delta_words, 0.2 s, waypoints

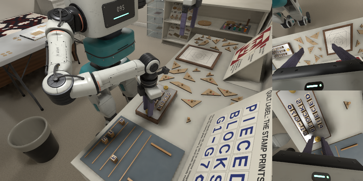R 35 559 472, 0 100 0, 40 0 -92, 32. L 286 350 904, 0 100 0, 63 0 77, 128. Base. Camera 1387, -3 67 74, 100 4 0

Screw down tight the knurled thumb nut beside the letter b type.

R right 0 ccw 25
